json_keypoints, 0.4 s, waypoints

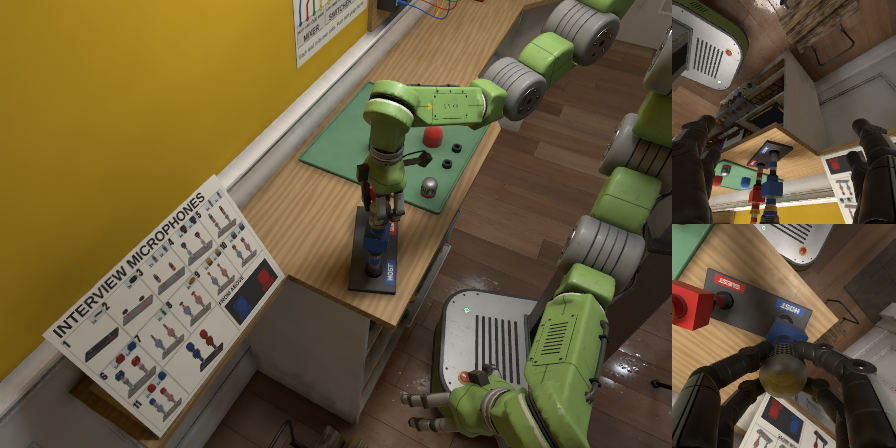R 472 170 225, 0 -1 -100, -47 88 0, 17, tips 19 -17 146, 18 17 145, -18 17 146, -18 -18 146. L 305 503 179, 26 -43 -87, 85 52 0, 126, tips 18 74 147, 18 -74 147, -18 -74 147, -18 74 147. Base. Camera 435 830 946, 12 -64 -76, -98 -20 0
{"right": {"points": [472.5, 170.7, 345.1, 481.1, 153.5, 225.1, 463.5, 186.6, 225.0], "thumb": [19.1, -17.0, 145.9], "index": [18.4, 16.5, 145.5], "middle": [-18.4, 16.5, 145.6], "ring": [-18.4, -17.6, 145.7]}, "left": {"points": [273.2, 553.9, 283.0, 367.1, 541.1, 179.3, 242.7, 464.5, 179.1], "thumb": [18.4, 74.0, 146.6], "index": [18.4, -74.1, 146.5], "middle": [-18.4, -74.1, 146.5], "ring": [-18.4, 74.1, 146.5]}, "base": [0.0, 0.0, 0.000]}

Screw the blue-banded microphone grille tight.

{"right": {"points": [472.0, 170.3, 345.2, 476.5, 159.8, 225.2, 467.1, 180.3, 225.2], "thumb": [17.8, 3.7, 136.1], "index": [20.4, -10.1, 131.8], "middle": [-16.4, -10.4, 132.6], "ring": [-16.4, 5.4, 136.7]}, "left": {"points": [272.9, 553.7, 283.3, 366.8, 541.0, 179.5, 242.4, 464.4, 179.2]}, "base": [0.1, 0.1, 0.000]}
